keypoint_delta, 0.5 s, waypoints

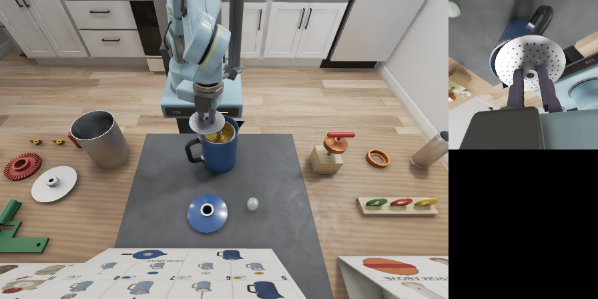R -35 405 416, -1 100 -1, -92 0 39, 19. Camera 615, 0 79 61, 100 -1 0

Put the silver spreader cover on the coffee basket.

R528510512483500507517500493
